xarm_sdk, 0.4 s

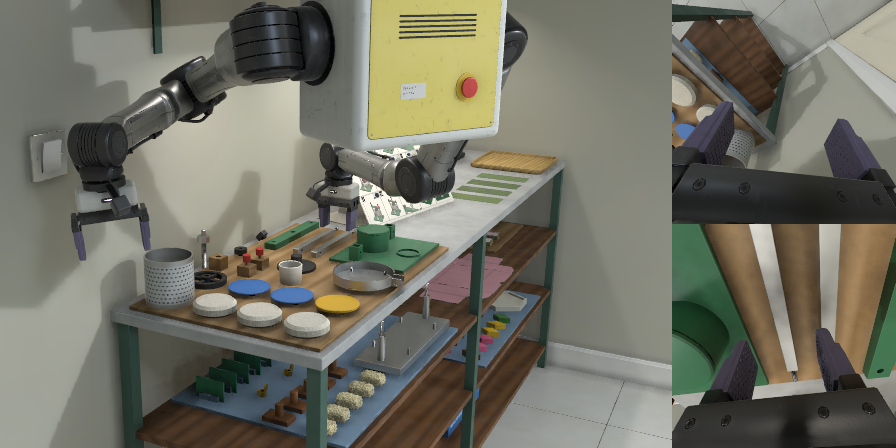R 580 -264 65, 0 0 -100, 86 50 0, 62. L 199 439 223, -2 -9 -100, 28 95 -9, 94. Base. Camera -1156 894 668, 80 -53 -28, -55 -84 2
right.set_servo_cartesian([579.7, -263.8, 65.2, 180.0, 0.2, 120.2])
right.set_gripper_position(558)
left.set_servo_cartesian([198.9, 439.0, 223.4, -174.8, 0.6, 163.6])
left.set_gripper_position(850)
base.move(0.0, 0.0, 0.0)

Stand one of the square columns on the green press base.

right.set_servo_cartesian([579.5, -263.8, 65.0, 180.0, 0.2, 120.1])
right.set_gripper_position(269)
